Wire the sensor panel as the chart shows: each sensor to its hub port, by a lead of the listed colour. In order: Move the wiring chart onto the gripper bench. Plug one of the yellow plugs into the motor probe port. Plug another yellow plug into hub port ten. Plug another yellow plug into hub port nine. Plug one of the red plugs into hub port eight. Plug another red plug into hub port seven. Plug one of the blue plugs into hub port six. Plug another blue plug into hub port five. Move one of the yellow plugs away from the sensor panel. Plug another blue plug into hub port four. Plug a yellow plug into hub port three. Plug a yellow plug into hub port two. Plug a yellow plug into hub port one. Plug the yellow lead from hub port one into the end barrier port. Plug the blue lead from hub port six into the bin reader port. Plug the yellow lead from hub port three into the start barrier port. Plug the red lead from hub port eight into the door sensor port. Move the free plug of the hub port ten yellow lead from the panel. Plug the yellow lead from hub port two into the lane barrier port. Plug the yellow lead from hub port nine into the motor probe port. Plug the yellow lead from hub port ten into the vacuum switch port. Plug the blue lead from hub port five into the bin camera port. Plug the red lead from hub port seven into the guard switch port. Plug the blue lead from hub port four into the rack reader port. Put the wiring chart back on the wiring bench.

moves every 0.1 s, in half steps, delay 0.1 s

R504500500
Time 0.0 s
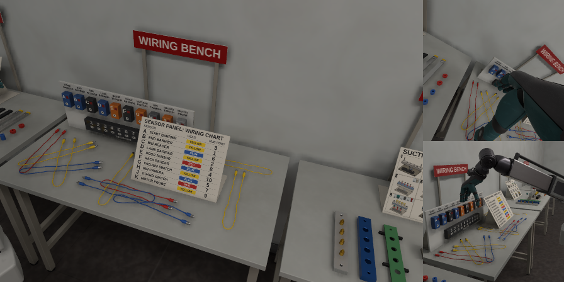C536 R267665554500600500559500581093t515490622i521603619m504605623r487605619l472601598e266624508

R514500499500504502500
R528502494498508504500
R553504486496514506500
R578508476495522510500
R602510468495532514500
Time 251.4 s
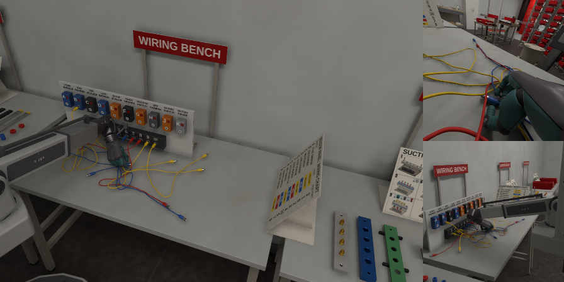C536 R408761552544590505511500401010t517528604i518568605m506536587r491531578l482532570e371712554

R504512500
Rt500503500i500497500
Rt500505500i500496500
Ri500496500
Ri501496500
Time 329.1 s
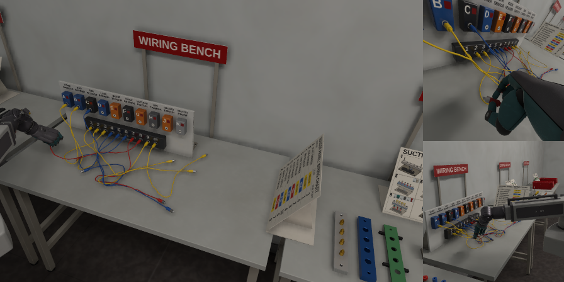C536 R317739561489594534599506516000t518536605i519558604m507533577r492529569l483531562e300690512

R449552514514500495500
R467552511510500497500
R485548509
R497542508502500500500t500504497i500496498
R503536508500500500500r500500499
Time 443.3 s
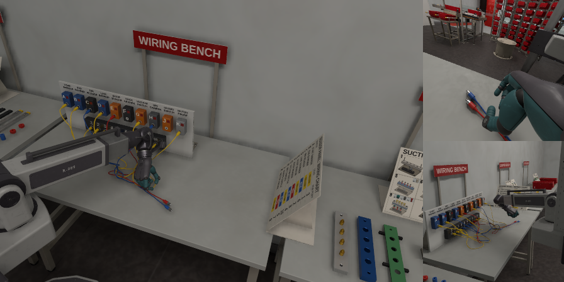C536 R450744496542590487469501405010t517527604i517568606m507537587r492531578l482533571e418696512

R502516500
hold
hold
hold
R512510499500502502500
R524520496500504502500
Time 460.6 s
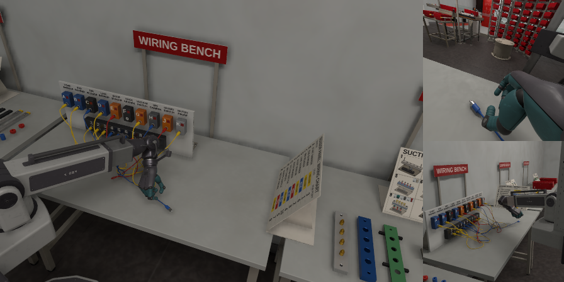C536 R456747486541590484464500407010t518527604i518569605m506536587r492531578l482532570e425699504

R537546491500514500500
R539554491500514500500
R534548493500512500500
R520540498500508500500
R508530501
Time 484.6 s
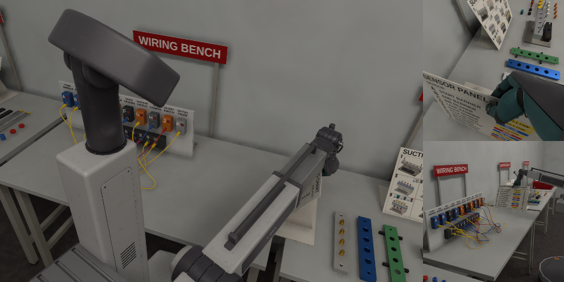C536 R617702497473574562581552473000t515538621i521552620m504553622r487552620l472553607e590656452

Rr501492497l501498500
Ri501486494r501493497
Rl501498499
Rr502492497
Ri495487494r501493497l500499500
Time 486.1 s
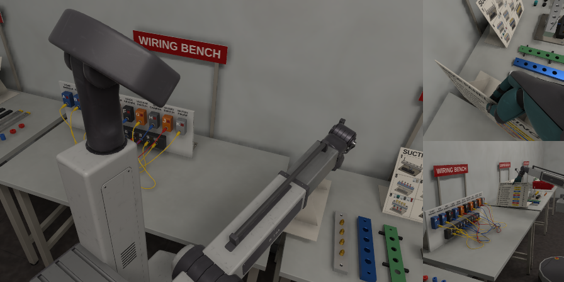C536 R618691496460564566577562487000t515540621i519552620m503552622r487549619l472551606e597649447

R504466498502496504500
R502482500i501485494r501496498
R502494500500500502500
hold
Rr501498499
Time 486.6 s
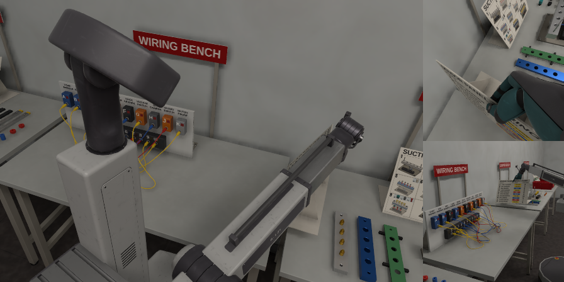C536 R618684496456561566576564491000t515539621i517552620m503552622r487549619l472551606e600643446

R500498500502500502500
R492500499504496504500
R482502499506492506500
R464502501509486507500
R444502502511480507500
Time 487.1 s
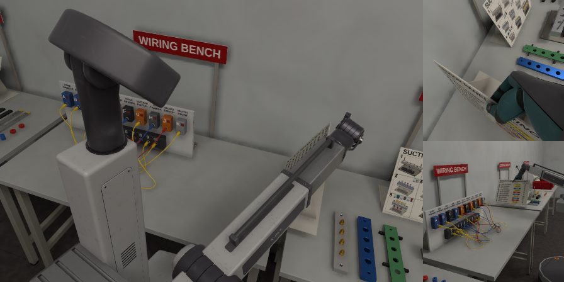C536 R616684496453558566575566494000t515539621i517552620m503552622r487550619l472551606e599644445

R424504504508472505500
R408504507506466506500
R404500509502462504500
R407498511500458502500
R417496513500454502500i502485494m501494497
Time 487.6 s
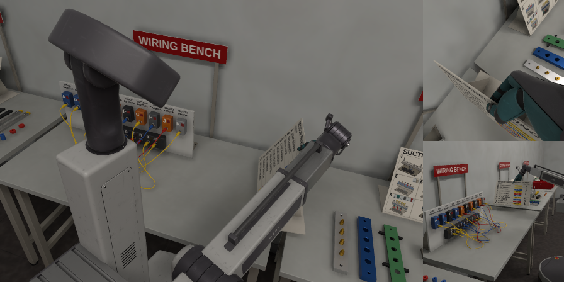C536 R594685497435553555571569518000t515539621i518552620m503552622r488550619l472551606e589647444

R423496514500454502500
R427498518500454502500
R427500520500454502500t503531482i499487494r500498499
R425500518500454502500
R425500514500454502500
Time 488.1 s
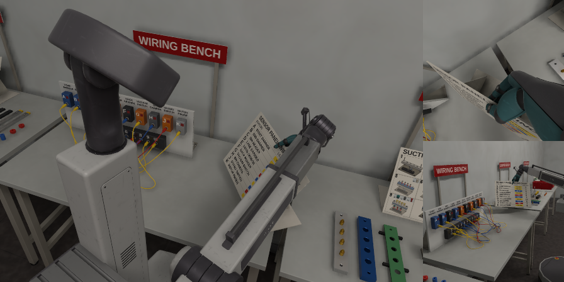C536 R571685500418553524557569545000t515539622i521551620m504552622r487551619l472551606e582647453

R427502512500454502500i500485494
R425504512500454502500
R419506512498454502500
R413508511498454502500i497487494r501497499
R408510509500456502500i496490496
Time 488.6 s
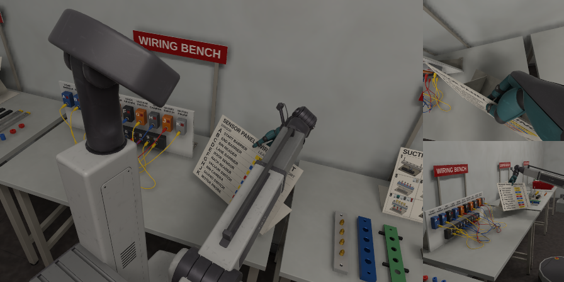C536 R550686502416553488534569564000t515539622i524550620m504552622r487552620l472551606e572648466

R406512507500456502500
R408512505500460500500
R412512505500466500500i498487494r501496498
R416512503498472502500
R420510500498478502500
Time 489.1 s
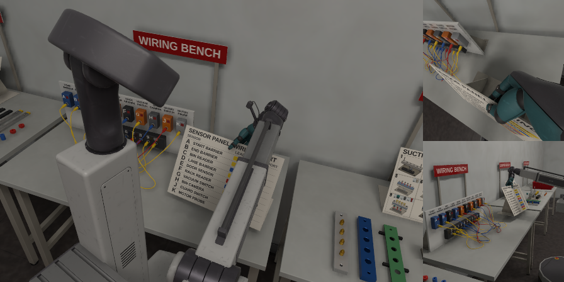C536 R525689502426553458508569572000t515539621i523552620m504552622r487551619l472551606e553651478

R430506497500484502500
R440504497500490502500
R456502497500494502500
R470502498
R486502499t505532482i493487494
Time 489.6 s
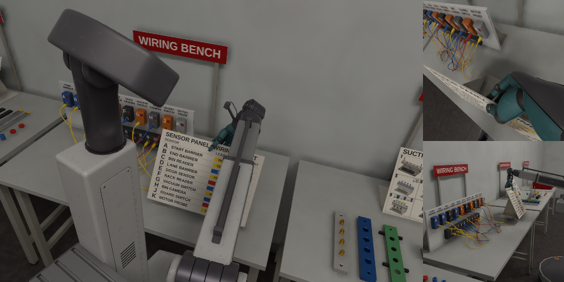C536 R506692501433552448497569573000t515539622i526550620m504552622r487552620l472551606e538653482

R498500500498500500500
hold
hold
Ri495485493
hold
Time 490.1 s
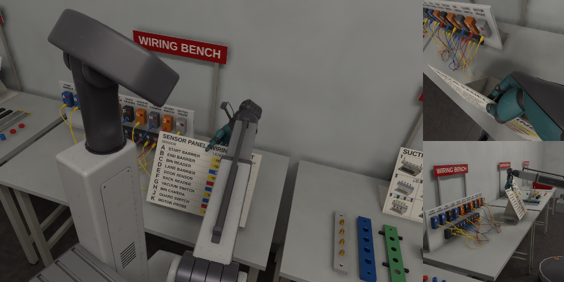C536 R504692501433552447497569572000t515539622i524551620m504552622r488552619l472551606e536653482

hold
R504496500
hold
hold
hold
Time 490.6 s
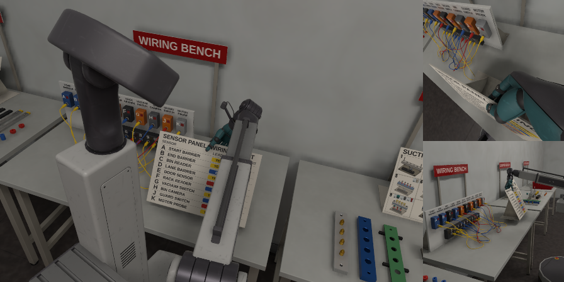C536 R504692501433552447497569572000t515539621i522552620m504553622r488552619l472551606e536653482

R497506510498502498500
R490516523496502498500
R483520533494502498500t506531481i497484492
R479520540494504496500
R479516544
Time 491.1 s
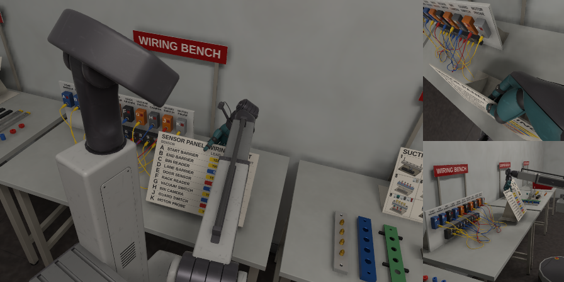C536 R502695506433552447499571571000t515539621i522552620m504553622r488552619l472551606e534655486

R477512544498504500500
R478510546
R476510546
R477504542500502500500
R481500538
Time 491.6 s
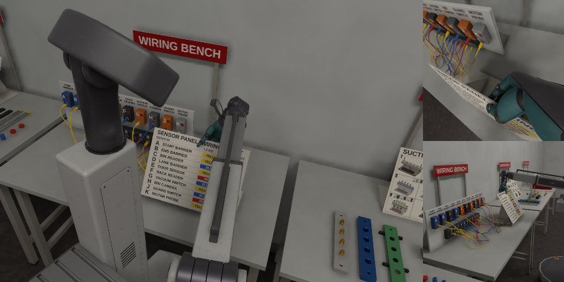C536 R495699518432551447501572569000t515539621i523552620m504553622r487552619l472551606e528658498

R483498533500502500500
R482500531
R482498529
R480498530t507531481i497483492m501492496
R482498529
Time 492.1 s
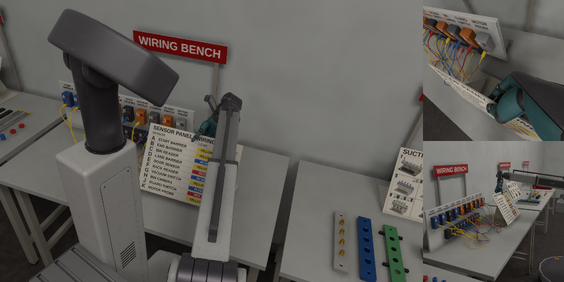C536 R489699527432552448502572569000t515539621i523552620m504553622r487552619l472551606e523658507

R484500529
R488498527
R490498525
R492498521i499484493m501493497
R493498519
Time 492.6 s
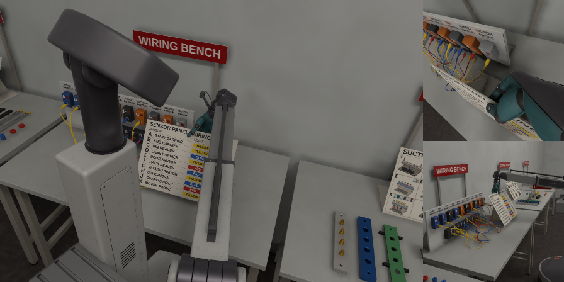C536 R484699535432552448502572569000t515539621i521552620m504553622r488551619l472551606e519658514

R495498516500502500500
R497500514i500485494
R499500508
hold
Ri498483492m499494497
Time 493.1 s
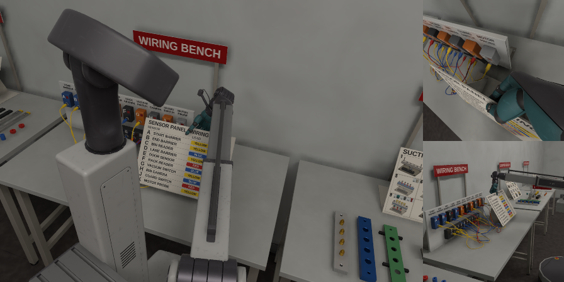C536 R482700539432552449503572570000t516539621i522551620m505552622r488551619l472551606e517658518

hold
hold
R502502502i499485493m500493496
R500506502
R500508502
